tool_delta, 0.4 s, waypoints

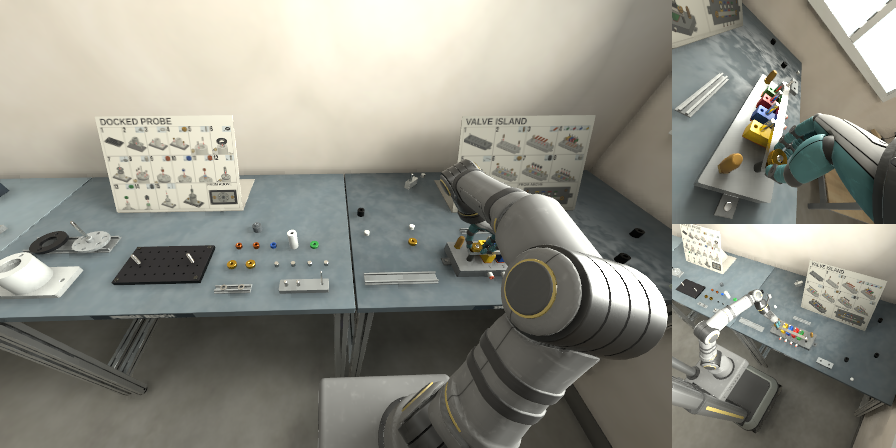R 357 469 404, -1 100 1, 96 1 -29, 18, tips 13 23 105, 18 53 106, 3 52 105. Base. Camera 551, 0 69 72, 100 0 0

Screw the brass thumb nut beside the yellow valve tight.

R499502500498500583485t501510498i499493498m500496499 B500500500
